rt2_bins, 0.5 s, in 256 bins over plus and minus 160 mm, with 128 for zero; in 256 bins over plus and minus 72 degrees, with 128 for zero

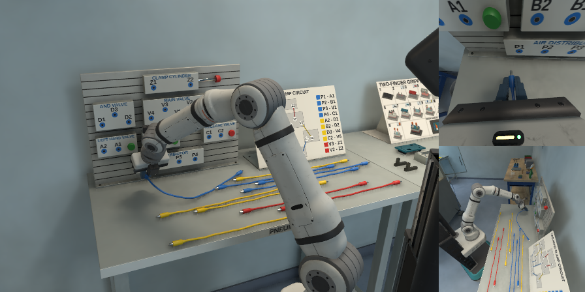R 650 -322 72, 42 -46 -78, -73 -68 0, 12. Base. Camera 149 679 606, 22 -90 -37, -97 -24 0

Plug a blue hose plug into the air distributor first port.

0 127 113 125 126 126 118 255 128 128 128
